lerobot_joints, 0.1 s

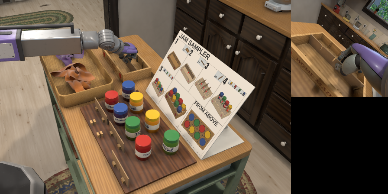R joints 29 87 195 33 -51 -39, 783 -290 47, 17 13 -98, 99 -3 17, 0, tips 16 42 121, 23 59 122, 5 53 123, -8 29 64, -17 31 56. Torso joints 640. Base. Camera 14 -1176 769, 55 55 -63, 71 -70 2
{"j1.pos": 29.1, "j2.pos": 86.8, "j3.pos": 194.7, "j4.pos": 33.5, "j5.pos": -50.7, "j6.pos": -38.6, "grip.pos": 0, "thumb_x.pos": 16.1, "thumb_y.pos": 42.1, "thumb_z.pos": 121.2, "index_x.pos": 23.2, "index_y.pos": 59.0, "index_z.pos": 121.9, "middle_x.pos": 5.3, "middle_y.pos": 52.8, "middle_z.pos": 122.9, "ring_x.pos": -7.6, "ring_y.pos": 28.8, "ring_z.pos": 64.3, "little_x.pos": -17.0, "little_y.pos": 31.2, "little_z.pos": 56.5, "t1.pos": 640.3, "forward.pos": 0.0, "left.pos": 0.0, "turn_left.pos": 0.0}

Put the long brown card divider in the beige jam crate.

{"j1.pos": 29.1, "j2.pos": 86.8, "j3.pos": 194.8, "j4.pos": 33.4, "j5.pos": -50.7, "j6.pos": -38.6, "grip.pos": 0, "thumb_x.pos": 16.0, "thumb_y.pos": 40.9, "thumb_z.pos": 121.3, "index_x.pos": 22.8, "index_y.pos": 59.9, "index_z.pos": 121.8, "middle_x.pos": 5.3, "middle_y.pos": 53.8, "middle_z.pos": 122.9, "ring_x.pos": -7.6, "ring_y.pos": 28.8, "ring_z.pos": 65.3, "little_x.pos": -16.6, "little_y.pos": 31.2, "little_z.pos": 56.9, "t1.pos": 640.1, "forward.pos": 0.0, "left.pos": 0.1, "turn_left.pos": 0.0}
